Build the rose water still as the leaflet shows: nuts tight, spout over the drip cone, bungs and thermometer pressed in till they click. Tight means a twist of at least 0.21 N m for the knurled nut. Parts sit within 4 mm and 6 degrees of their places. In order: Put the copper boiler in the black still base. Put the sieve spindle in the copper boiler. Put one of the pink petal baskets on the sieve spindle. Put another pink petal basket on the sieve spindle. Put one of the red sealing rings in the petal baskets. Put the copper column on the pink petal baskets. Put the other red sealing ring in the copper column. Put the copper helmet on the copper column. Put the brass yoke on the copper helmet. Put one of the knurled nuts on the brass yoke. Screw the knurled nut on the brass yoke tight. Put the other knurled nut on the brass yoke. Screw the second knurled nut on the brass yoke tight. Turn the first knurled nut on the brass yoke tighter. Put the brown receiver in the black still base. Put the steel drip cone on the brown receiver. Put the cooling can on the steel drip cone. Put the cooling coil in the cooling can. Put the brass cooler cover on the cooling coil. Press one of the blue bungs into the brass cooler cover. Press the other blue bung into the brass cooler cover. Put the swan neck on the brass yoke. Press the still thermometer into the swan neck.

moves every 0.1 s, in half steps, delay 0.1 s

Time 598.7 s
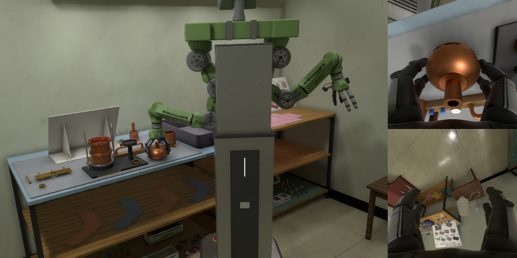C515 R697595699534594502493500600126t518426647i518574647m482574647r482426647e615583694 L443655713496599510405500468094t518557648i518446648m482446648r482556647e519605691

L471440550500516500500
L457444578500524500500
L446448599498530500500
L443450609498532500500
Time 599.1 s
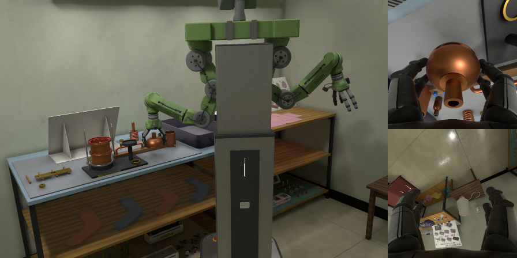C515 R697595699534594503493500600126t518426647i518574647m482574647r482426647e615583694 L436644725497600509402499480094t518557648i518447648m482446648r482556647e509604693

L457450618500534500500
L479450621500534500500
L509452623502534500500
L531456622502534500500
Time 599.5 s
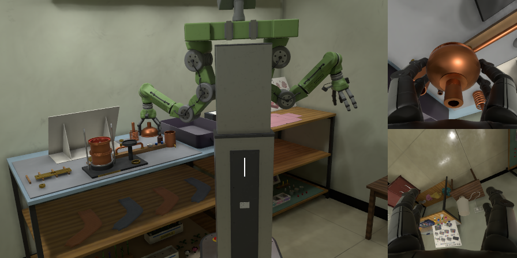C515 R696594699534594502493500600126t518426647i518574647m482574647r482426647e615583694 L429634749500600508400500504094t518557648i518447648m482447648r482556647e491599703

L549466617502532500500
Re500502500 L559472614502530500500e493472550
L566478608502530500500
L568476606502530500500
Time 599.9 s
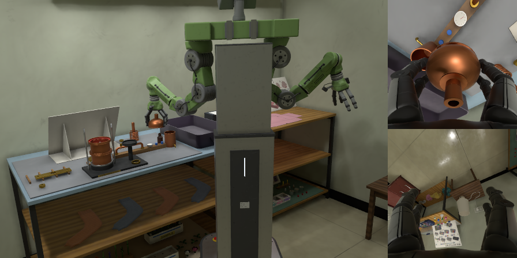C515 R697595699534594502493500600126t518426647i518574647m482574647r482426647e615583694 L439628774502600507403500526094t518557648i518447648m482447648r482556647e486593714

L572476600502530500500
L576472597502530498500
L585474589502530498500
L593476580504532498500
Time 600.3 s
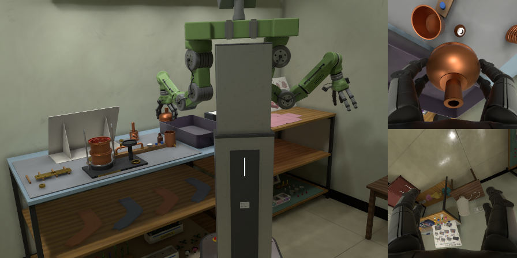C515 R697595699534594502493500600126t518426647i518574647m482574647r482426647e615583694 L454623795504600506411500546094t518557648i518447648m482447648r482556647e486588726

L604476562504532498500
L615472547502534498500
L625468526502534498500
L628466508502532498500
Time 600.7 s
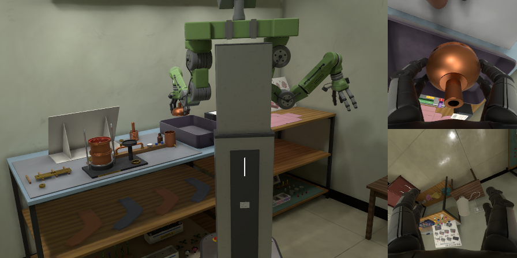C515 R697595699534594502493500600126t518426647i518574647m482574647r482426647e615583694 L476619808506600506425500566094t518557648i518447648m482447648r482556647e492584735

L624468497502530498500
L614472497502528498500
L588480497500522498500
L558484499500516498500
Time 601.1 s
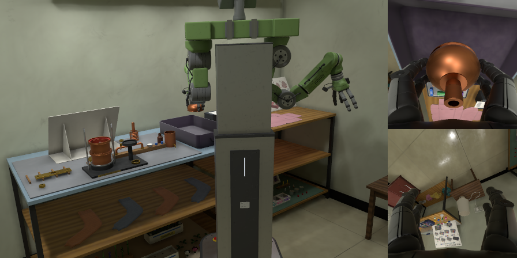C515 R697595699534594502493500600126t518426647i518574647m482574647r482426647e615583694 L501613809507600506440499580094t518557648i518447648m482447648r482556647e501581734

L526490500500508498500
hold
hold
hold
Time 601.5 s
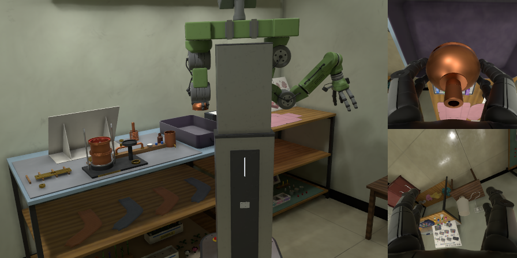C515 R697595699534594502493500600126t518426647i518574647m482574647r482426647e615583694 L506612809508600506444500583094t518557648i518447648m482447648r482556647e504580735

hold
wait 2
L500496496
hold
hold
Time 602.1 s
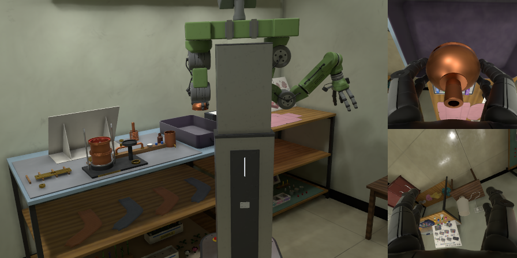C515 R697595699534594502493500600126t518426647i518574647m482574647r482426647e615583694 L506612809508599506444500583094t518557648i518447648m482447648r482556647e503580735

hold
B499501500
B498503500
B495507500
B492512500
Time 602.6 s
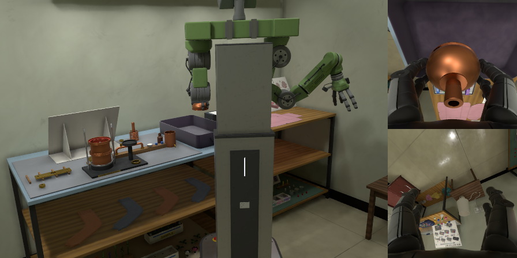C515 R697595699534594502493500600126t518426647i518574647m482574647r482426647e615583694 L506612809508599506444500583094t518557648i518447648m482447648r482556647e503580734

B488517500
B485521500
B482524500
B480528500
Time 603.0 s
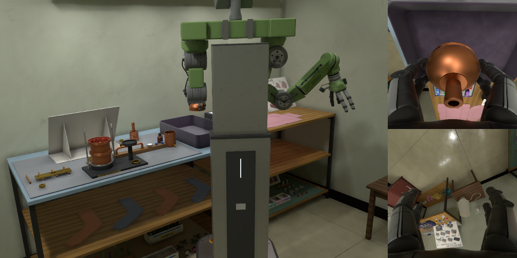C515 R690595694534594502493500600126t518426647i518574647m482574647r482426647e608583689 L500612804508600505444500583094t518557648i518447648m482447648r482556647e497580730

B478532501
B475535501
B472539500
B470542500
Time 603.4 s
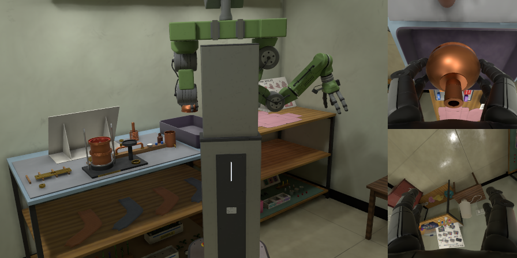C515 R678595686534594502493500600126t518426647i518574647m482574647r482426647e596583680 L487612795508600506444500583094t518557648i518447648m482447648r482556647e484580721

B468545500
B466548501
B464551500
Lt499492501i501516500m501515500r501480501 B462554500
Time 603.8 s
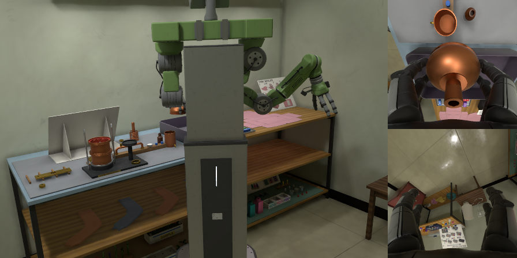C515 R659595672534594502493500600126t518426647i518574647m482574647r482426647e577583667 L468612782508599506444500583094t518557648i518447648m482447648r482556647e465580708

Li501516500m501515500r501480501 B460556500
Li501516500m501515500r501480501 B459558501
Li501516500m501515500r501480500 B458559501
Li501516500m501515500r501480500 B457561501
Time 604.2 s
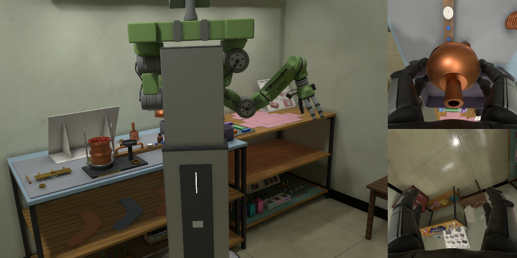C515 R636595657534594502493500600126t518426647i518574647m482574647r482426647e554583651 L445612766508599506444500583094t518557648i518447648m482447648r482557647e442580692

Li501516500m501515500r501480500 B456562500
Li501516500m501515500r501480500 B455564500
Li501516500m501515500r501480500 B454564501
Li501516500m501515500r501480500 B454564501
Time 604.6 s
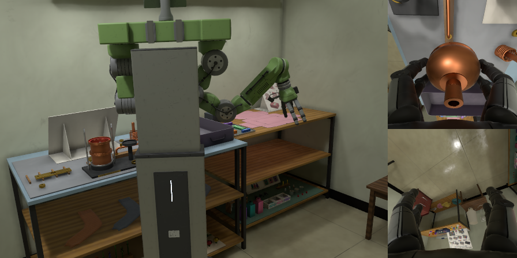C515 R610595639534594502493500600126t518426647i518574647m482574647r482426647e529583634 L419612748508599506444500583094t518557648i518447648m482447648r482556647e417580674

Li501516500m501515500r501480501 B454564500
Li501516500m501515501r501480501 B454565500
Li501516500m501515501r501480501 B454564501
Li501516500m501515501r501480501 B455563501
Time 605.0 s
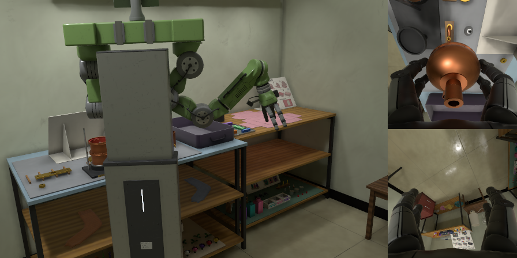C515 R583595620534594503493500600126t518426647i518574647m482574647r482426647e502583615 L392612729508599506444500583094t518557648i518447648m482447648r482556647e390580655

Li501516500m501515500r501480501 B456562500
Li501516500m501515500r501480501 B457562500
Li501516500m501515500r501480501 B457560501
Li501516500m501515500r501480500 B458558501
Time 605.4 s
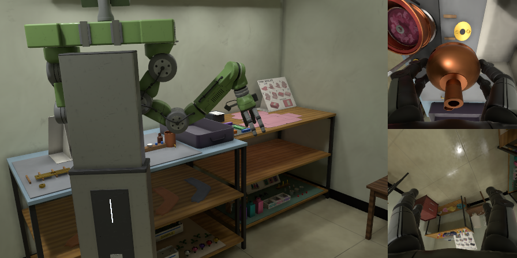C515 R557595602534594503492500600126t518426647i518574647m482574647r482426647e476583596 L366612710509599506444500583094t518557648i518447648m482447648r482557647e364580636

Li501516500m501515500r501480500 B460556500
Li501516500m501515500r501479500 B462554500
Li501516500m501515500r501480501 B463552500
Li501516500m501515500r501480501 B465549501
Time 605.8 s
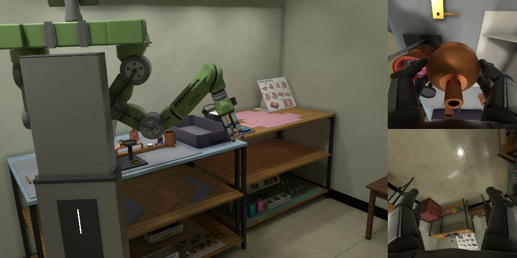C515 R534595585534594503492500600126t518426647i518574647m482574647r482426647e453583580 L342612693509599506443500582094t518557648i518447648m482447648r482556647e341580620

Li501516500m501515500r501480500 B468546501
Li501516500m501515500r501480500 B470543500
Li501516500m501515500r501480500 B472540500
Li501516500m501515501r501480501 B474536500
